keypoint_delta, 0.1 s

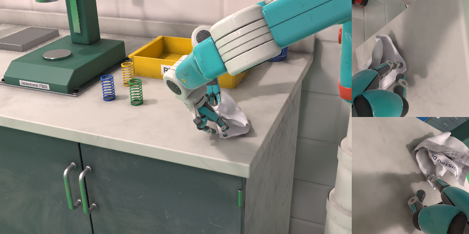R 69 479 995, -2 99 16, 13 16 -98, 0, tips 21 55 58, 19 98 59, 3 27 42, -7 24 39, -14 25 36. L 29 462 826, -32 93 15, -86 -22 -47, 30, tips 20 -55 59, 21 -87 71, 3 -101 67, -6 -25 39, -16 -24 36. Camera 1324, -2 45 89, 100 4 0

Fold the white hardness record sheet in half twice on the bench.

R501503497500500505500500505t500500499i500485515m500500500r501500501l501499500 L486493501499499501492498496t500500500i501499499m501500500r500500500l500500501
